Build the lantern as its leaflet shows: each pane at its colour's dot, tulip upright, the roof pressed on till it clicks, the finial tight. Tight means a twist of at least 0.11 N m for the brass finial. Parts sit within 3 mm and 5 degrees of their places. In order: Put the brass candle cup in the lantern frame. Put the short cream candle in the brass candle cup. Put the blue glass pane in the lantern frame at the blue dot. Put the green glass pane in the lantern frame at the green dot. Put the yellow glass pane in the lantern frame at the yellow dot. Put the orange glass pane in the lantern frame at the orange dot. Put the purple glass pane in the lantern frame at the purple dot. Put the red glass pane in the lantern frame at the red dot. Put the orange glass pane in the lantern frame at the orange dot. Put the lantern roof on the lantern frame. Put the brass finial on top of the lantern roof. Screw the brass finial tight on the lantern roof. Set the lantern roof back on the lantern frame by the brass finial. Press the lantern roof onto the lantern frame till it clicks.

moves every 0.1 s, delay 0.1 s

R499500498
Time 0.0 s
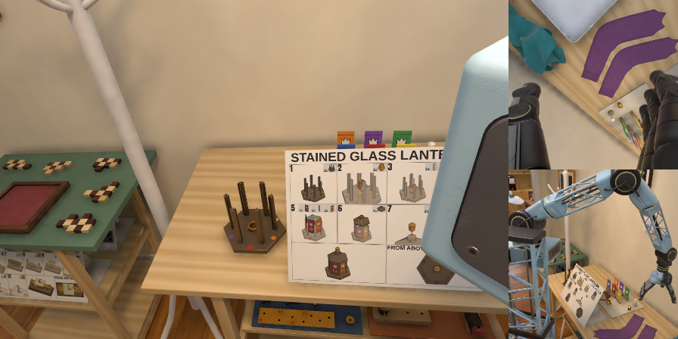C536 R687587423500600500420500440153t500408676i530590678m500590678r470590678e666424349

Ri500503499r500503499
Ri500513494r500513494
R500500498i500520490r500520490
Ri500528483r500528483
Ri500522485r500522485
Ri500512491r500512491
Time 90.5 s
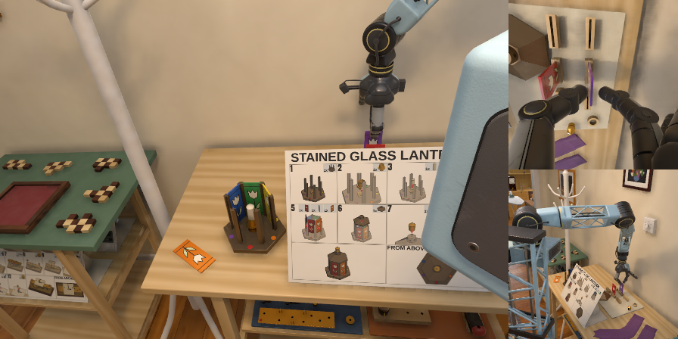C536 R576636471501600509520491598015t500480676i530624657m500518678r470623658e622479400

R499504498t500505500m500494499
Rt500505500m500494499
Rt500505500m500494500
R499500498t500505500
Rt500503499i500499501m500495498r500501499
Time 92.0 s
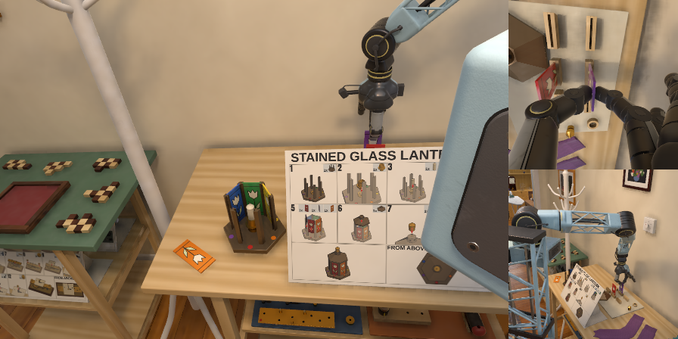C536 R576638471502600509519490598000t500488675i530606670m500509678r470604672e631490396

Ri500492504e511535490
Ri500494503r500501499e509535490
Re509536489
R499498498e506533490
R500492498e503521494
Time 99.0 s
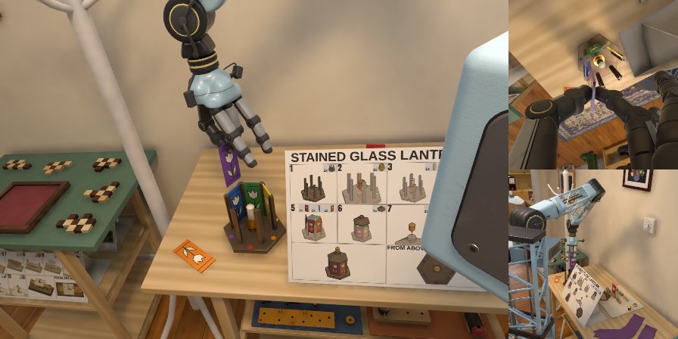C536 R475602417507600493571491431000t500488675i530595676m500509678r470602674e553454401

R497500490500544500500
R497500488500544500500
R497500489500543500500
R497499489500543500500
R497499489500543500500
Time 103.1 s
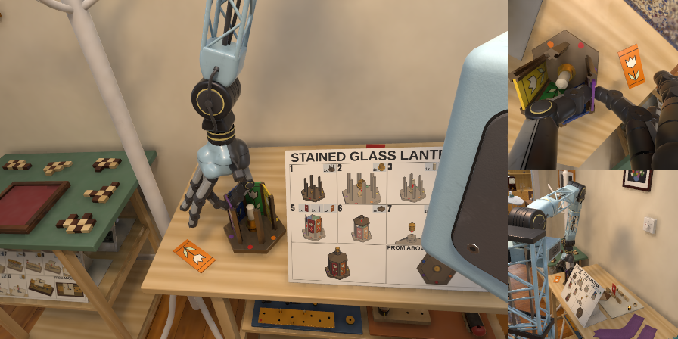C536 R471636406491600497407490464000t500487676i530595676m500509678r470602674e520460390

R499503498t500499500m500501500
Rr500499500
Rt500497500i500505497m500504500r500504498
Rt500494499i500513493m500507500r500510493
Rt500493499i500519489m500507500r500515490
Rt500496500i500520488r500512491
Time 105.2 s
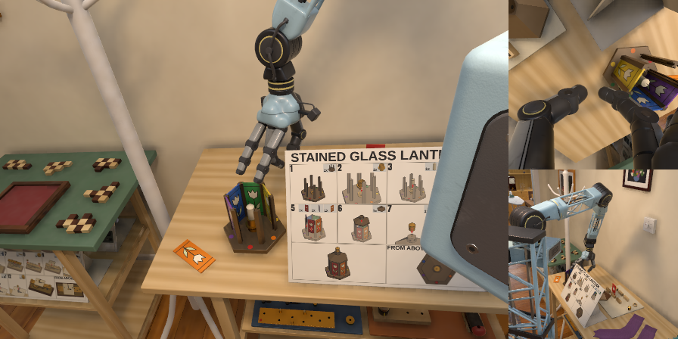C536 R511626433498599489431491428015t500479675i530624657m500518678r470625657e569460405

R551503523499486498500
R551505520499486498500
R552504517499486498500
R553502515499486498500
R554501514500486498500
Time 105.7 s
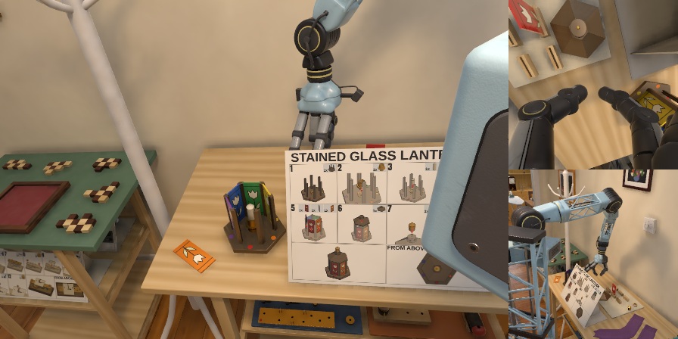C536 R538627444503599487451490413015t500479675i530624657m500518678r470625657e589465406

R553502513500486497500
R549502511500487497500
R543502509500489498500
R535503508500491498500
R526504505500493498500
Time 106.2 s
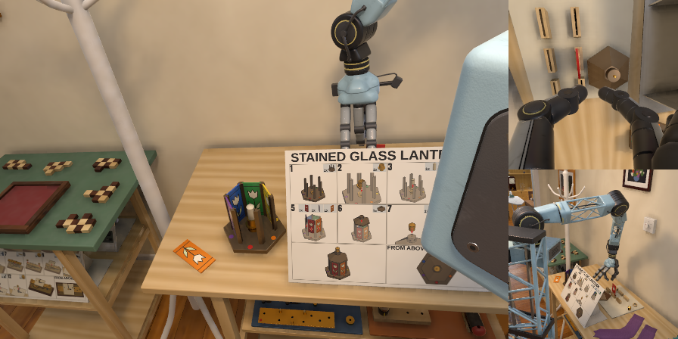C536 R564628451509599487472490404015t500479675i530624657m500518678r470625657e604466403

R516507502501496499500
R508508500501498499500
R503505499
hold
hold
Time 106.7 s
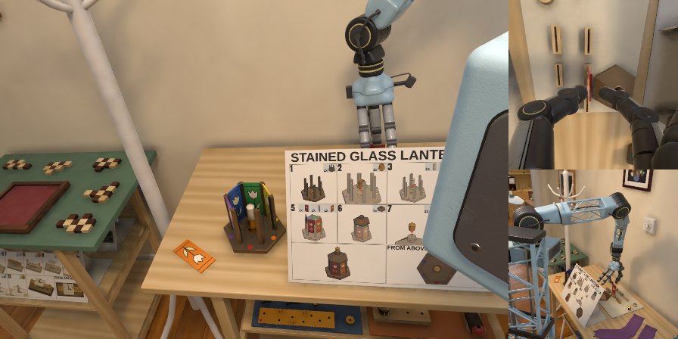C536 R572631453512599488479491403015t500479675i530624657m500518678r470625657e608469403

R499500498
hold
hold
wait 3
R499505499
R500510498
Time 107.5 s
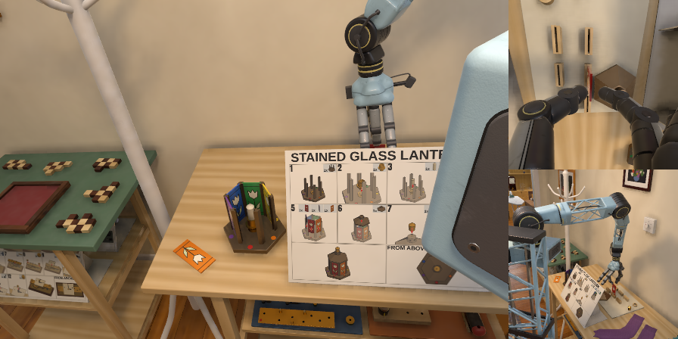C536 R572631453512599488479491403015t500479675i530624657m500518678r470625657e608469403

R500515498
R499514498m500499500
R499512498t500504500m500496500
R499508498
Rm500496500
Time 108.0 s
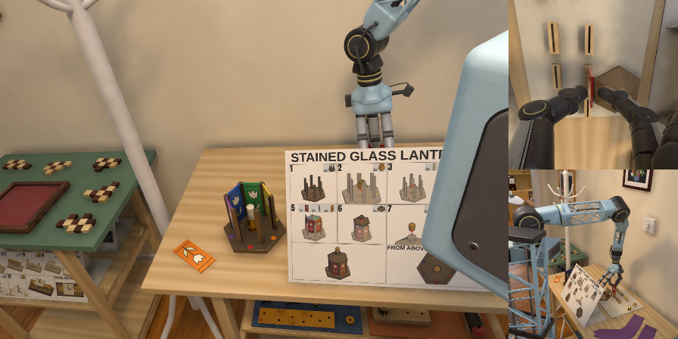C536 R572637453512599488479491403012t500481675i530624657m500516678r470625657e607474404

Rt500504500m500496500
Rt500504500m500496500
Rt500504500m500495500
Rt500504500m500495500
Rt500499500m500499500
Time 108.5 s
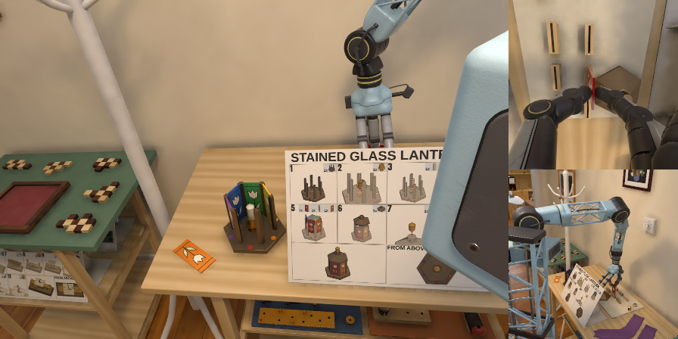C536 R572638453512599488479491403002t500486676i530624657m500510678r470625657e606475404

Rt500503499i500499502m500494497r500498502
R500496498t500507497i500494505m500488494r500493506
R500487499t500511495i500493506m500484492r500493506
R497474498i500490508r500492506
R492462496t500511496i500493505r500492506
R483456495i500496503m500485493r500492506
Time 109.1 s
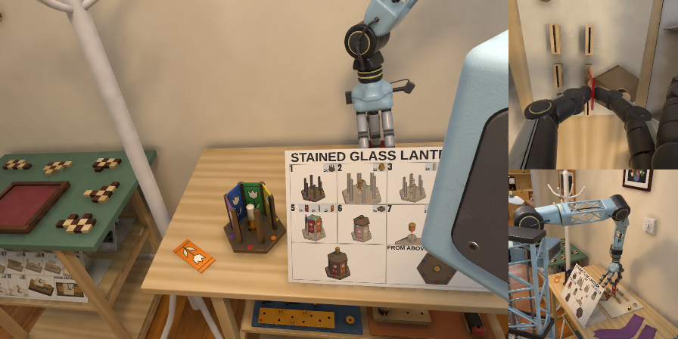C536 R572633453512599488479491403000t500487675i530614666m500508677r470618663e607470403

R472456495499499500500t500510496i500498501r500492505
R461464494499499500500m500484493r500492505
R453473493r500492505
R448480489i500503498r500492505
R446482487500499500500r500492505
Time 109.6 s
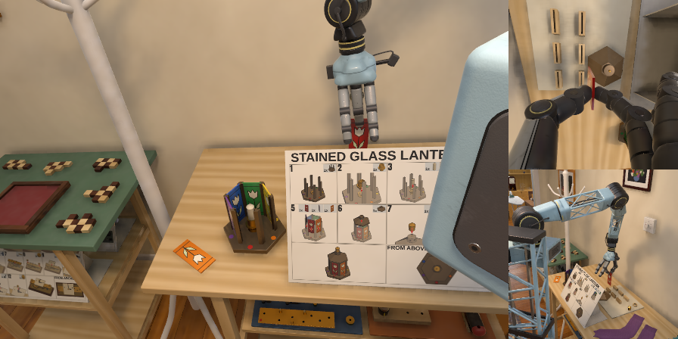C536 R557614451512599488480491403000t500487675i530604673m500508677r470606671e601455402

R445482485
R446482484500499500500
R448482482
R450482477500499500500
R451482474
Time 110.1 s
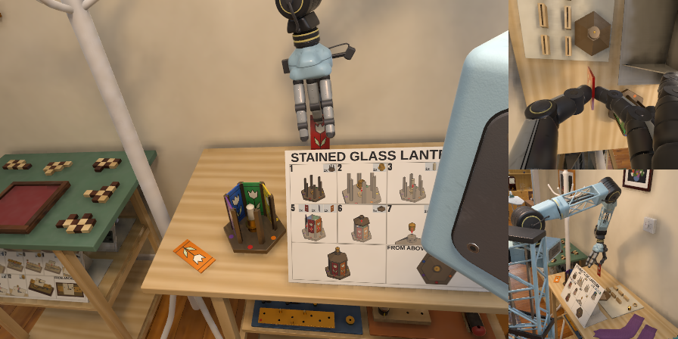C536 R530604444512599488481491402000t500487675i530605672m500508677r470598676e584450403

R453483472
R455484469499499500500
R458483465
R460482461500499500500
R463482456
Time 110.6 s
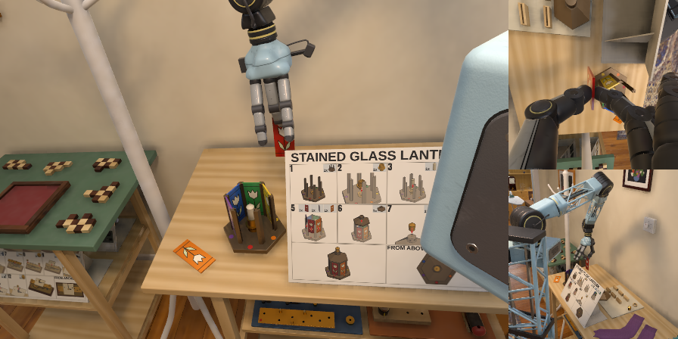C536 R506596430512599488482490402000t500487675i530605672m500508677r470598676e569443400

R466483453500499500500
R469484453
R470491454
R469502454499499500500
R473516462
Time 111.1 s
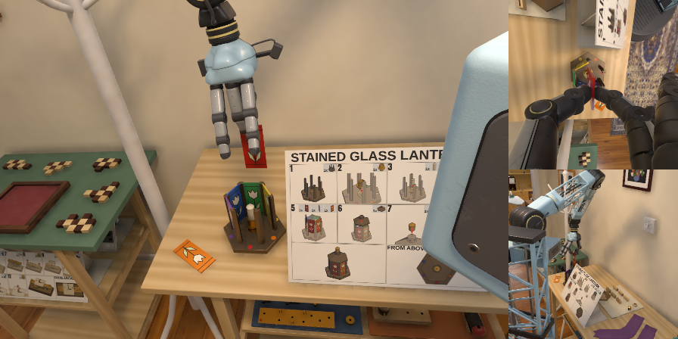C536 R489587409512599489483491402000t500487675i530605672m500508677r470598676e556434395

R481530474
R491536487
R498533495
R500525498
R500518498
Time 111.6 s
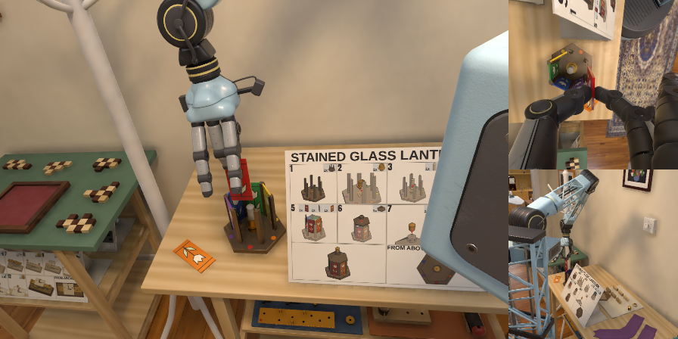C536 R480600398513598488484490402000t500487675i530605672m500508677r470598676e544443395

R500510498
R499504498
hold
hold
hold
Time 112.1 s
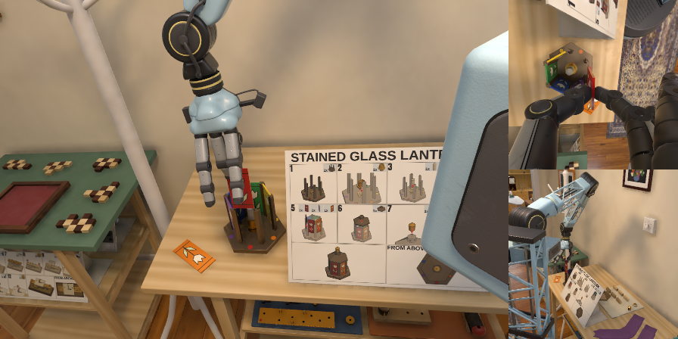C536 R480605398512599488484490402000t500487675i530605672m500508677r470598676e542446396

R500502499
R500504499
R500506499
R499506499
R499506499
R500506498
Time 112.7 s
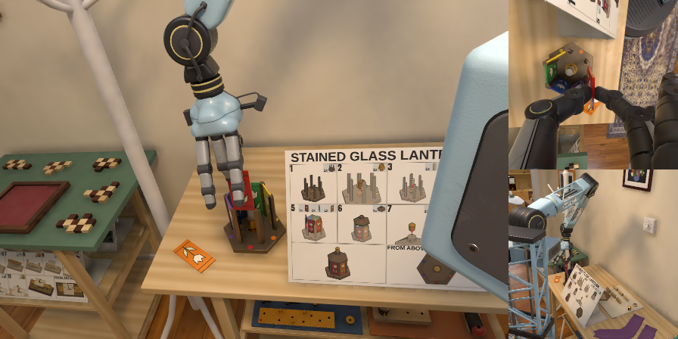C536 R480607398512598488484490402000t500487675i530605672m500508677r470598676e542448397

R500505498
R500503498
hold
hold
hold
hold
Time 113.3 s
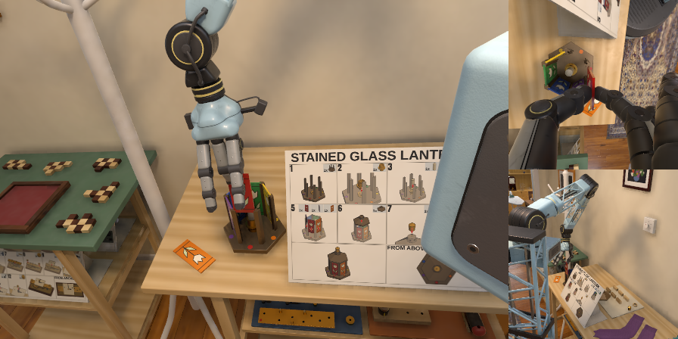C536 R481609398512599488484490402000t500487675i530605672m500508677r470598676e542449397

hold
R500501498
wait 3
R500510498
R500520498
R500533498500501500500
R499539499
R500540498
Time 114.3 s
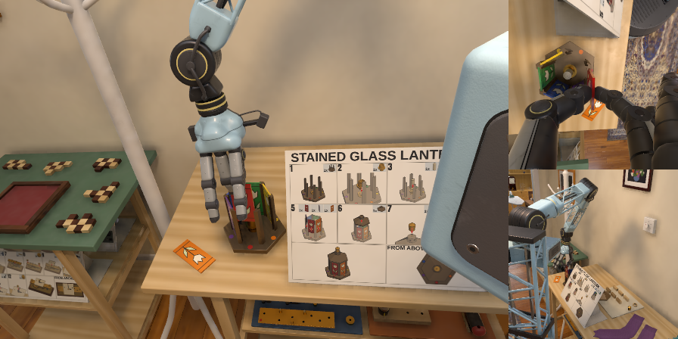C536 R481619398512598488483490402000t500487675i530605672m500508677r470598676e540455398

R499536498
R499529498
R500524499t500508497i500502499m500489495
R501517499t500503499i500501500m500496499
R500512499t500499500m500501500
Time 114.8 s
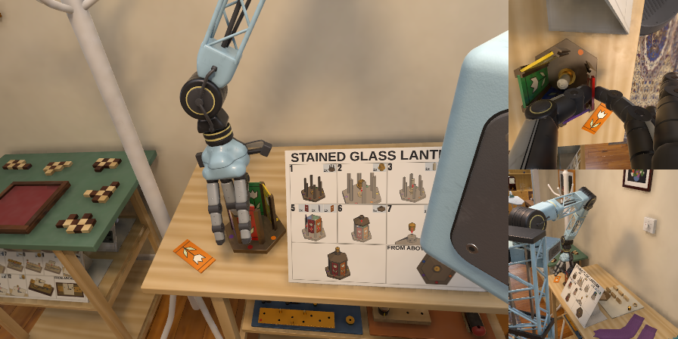C536 R481634398512598487483490402000t500487675i530606672m500509678r470598676e536469399

R499506498
Rm500500499
Rt500499500m500501500
Rt500497500i500502499m500503500r500502499
Rt500493500i500508495m500508500r500510494
Rt500493500i500512491m500507500r500515491
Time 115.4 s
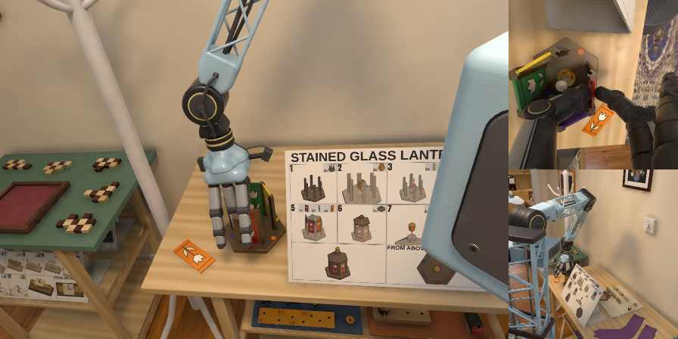C536 R480636398512599488483490402005t500484676i530606672m500512678r470599675e535471399

Rt500496500i500510493r500516490
Rt500499500i500506495r500515490
R500496498i500511491r500511492
R499487497501501500500i500508493
R493476494501504501500i500508493r500505495
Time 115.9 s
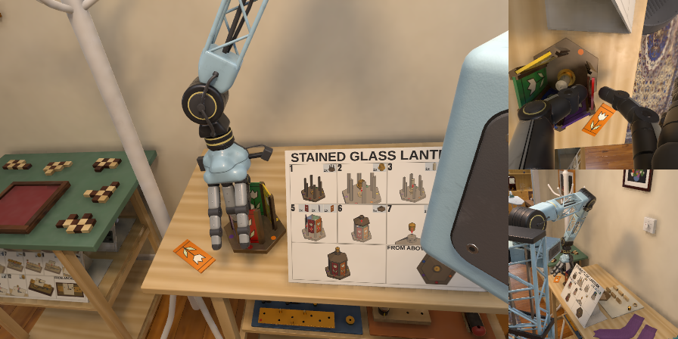C536 R480635398512599488483490402016t500479676i530619662m500518678r470620661e535471399

R483469490502509502500
R472471486504516503500
R462479482506522504500r500502499
R458489480506524503500
R458494481506523503500
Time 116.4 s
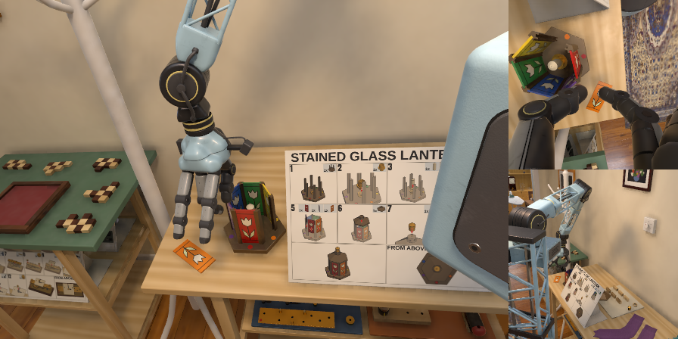C536 R468623393504600492459495409016t500479676i530625657m500518678r470625657e529457394

R465499485505520503500
R472501488505516502500
R480503492504511501500
R486505494503507501500
R494506496
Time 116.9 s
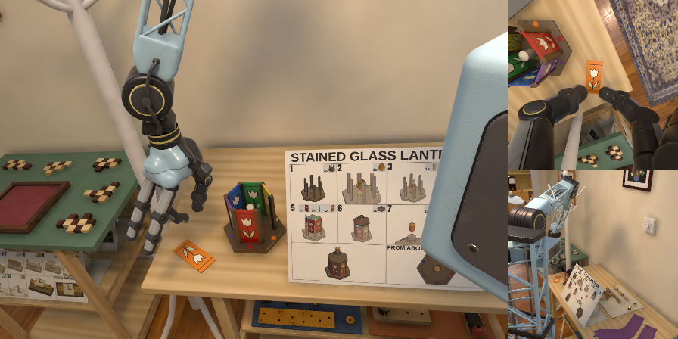C536 R452622387500600500435500424016t500479676i530625657m500518678r470625657e510453383

R498504497
R500501498500500500500
hold
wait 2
Rt500490504m500510503
Rt500470508m500533507
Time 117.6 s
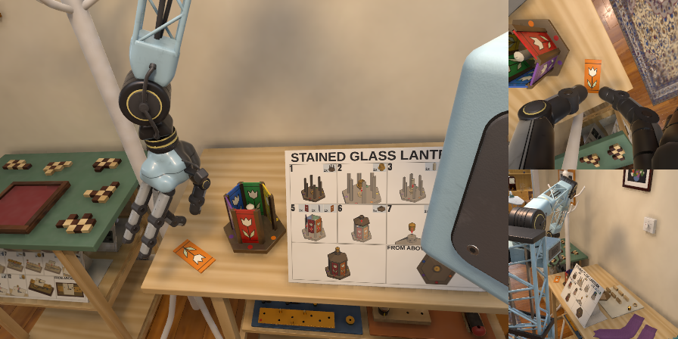C536 R452623387500600500433500426016t500479676i530625657m500518678r470625657e508454381

Rt500442504m500557503
Rt500441498m500559497
Rt500454493m500542493
hold
Rt500488495
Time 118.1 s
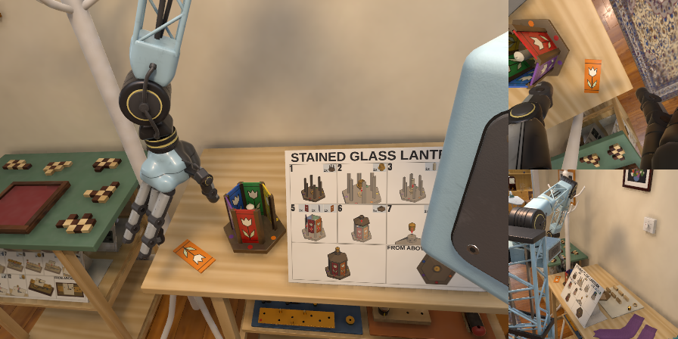C536 R452623387500600500433500426141t500419680i530625657m500583681r470625657e508454381

hold
Rt500499499m500499500
R500506499500500501500t500503499m500495500
R500511500499500501500t500507500m500492500
R500516500499500501500t500510500m500490500
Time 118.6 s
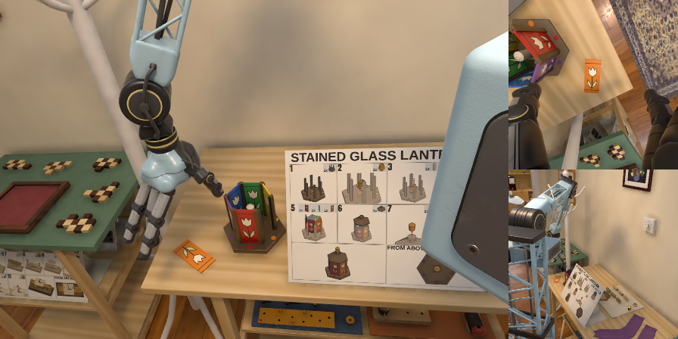C536 R451624387500600500433500426153t500410676i530625657m500588678r470625657e508454381

R500518499499500501500t500511500m500490500
R500521498499500501500t500509500m500490500
R500525498499500501500t500507499m500489499
R499528499t500506499m500490499
R500530499t500506500m500490500
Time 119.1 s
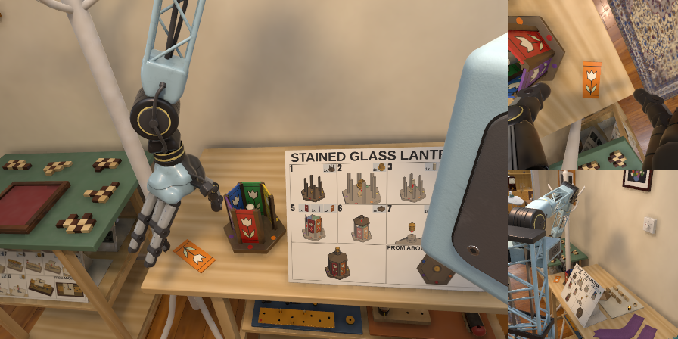C536 R451633388498600498433497426125t500424676i530625657m500571678r470625657e508463384

R500531499500500501500t500507500m500490500
R501532498t500508500m500489500
R501530497t500509500m500488500
R500526497t500509500m500488500
R500523498t500509500m500488496
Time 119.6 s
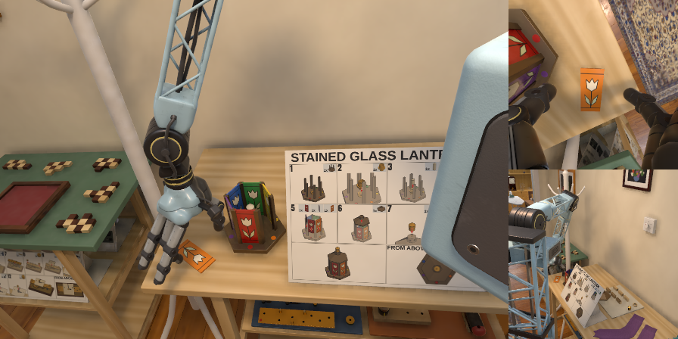C536 R451649388498600497433496426099t500433676i530625657m500555678r470625657e507477384

R500521498t500509500m500489491
R500519499t500509500m500489486
R500517498t500509500m500495492
R500514498t500509498m500496492
R500512497t500510494m500497495
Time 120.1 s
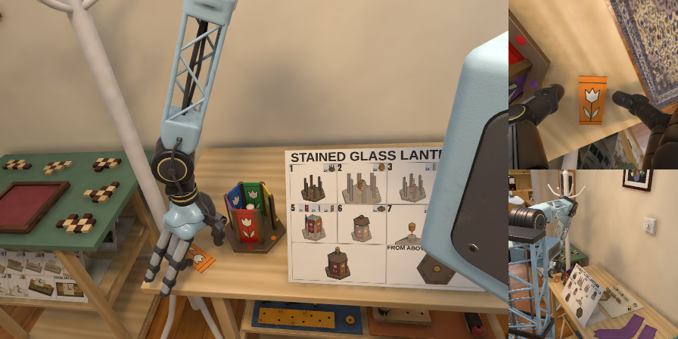C536 R451659388497600497433496426069t500446676i530625657m500537665r470625657e505487383

R500509498t500511489
R500507499t500511485m500499498
Rt500508492m500499499
R500502498t500503501i500497503m500495498r500497502
Rt500498501i500501500m500501500r500499500
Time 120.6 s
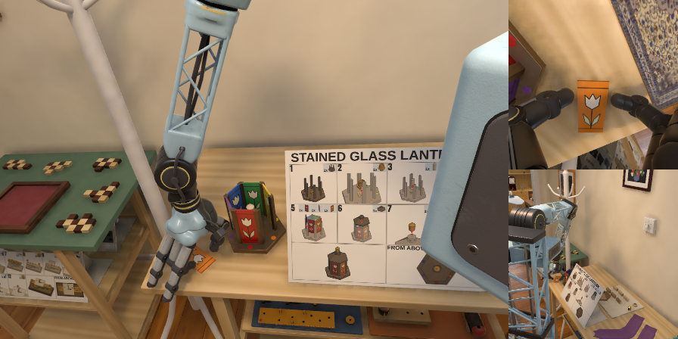C536 R451663388497600497433496426048t500462662i530625657m500534660r470625657e505491383

Rt500500495m500501500r500501499
Rt500501498i500500499m500499500r500501499
R500502498t500499499m500501500r500501499
R500504498t500500499i500501499m500499500
R500506498i500505496m500502500
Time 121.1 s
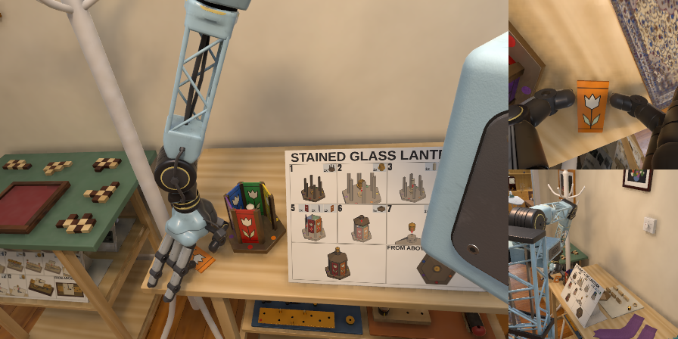C536 R451663388497600497433496426047t500463661i530621660m500532660r470624657e505491383

R500507498t500501497i500505496
R500507498
R500507498
R500506498
R500505498
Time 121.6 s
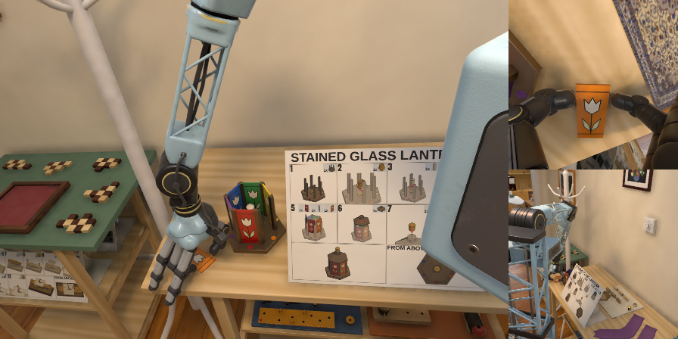C536 R451667387497600497433496426047t500464658i530624658m500534660r470624657e505494382

R500504498
R500504498
R500504498
R500500498t500500501
hold
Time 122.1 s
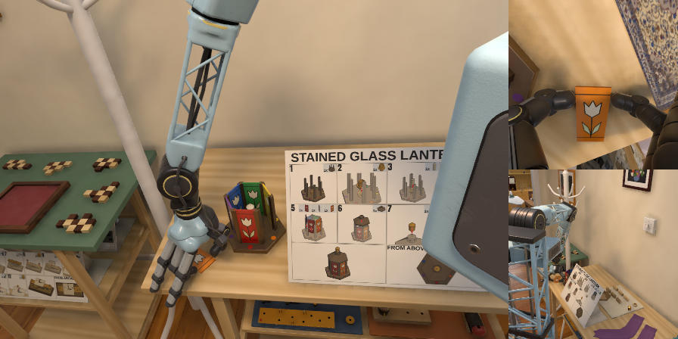C536 R451668387497600497433496426047t500464657i530623658m500534660r470624657e505496382

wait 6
R500501498
hold
hold
Rt500502500m500497500
Rt500504500m500495500
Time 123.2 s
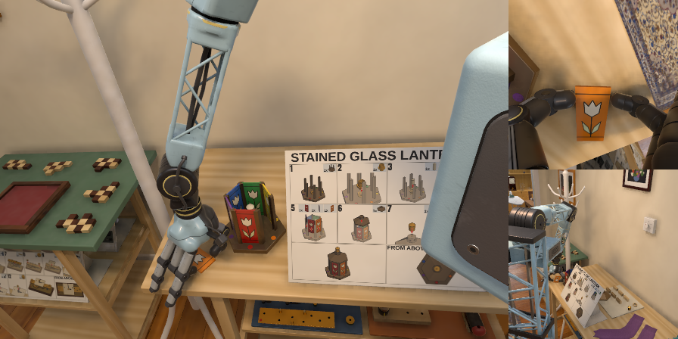C536 R451668387497600497433496426047t500464658i530623658m500534660r470624657e505495382

hold
Rt500503500m500495500
Rm500499500
Rt500503499i500499500m500496499r500498502
Rt500504499i500495504m500495498r500495504
R500502498t500505499i500493506r500493506
Ri500495504r500492506
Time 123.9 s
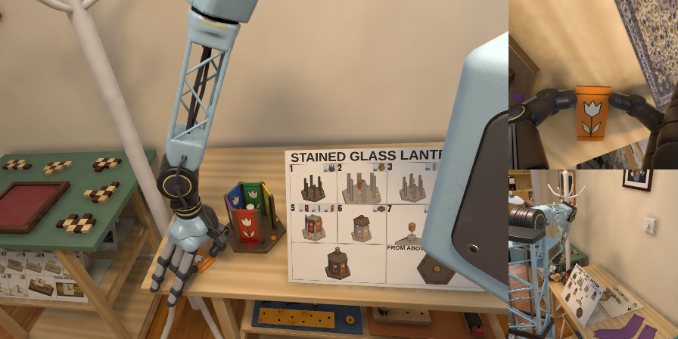C536 R451668387497600497433496426041t500466658i530619662m500531660r470623658e505495382

Ri500497502r500492506
Ri500497502m500494498r500492506
R500501498i500497502r500493505
Ri500495503r500492505
Rr500492505
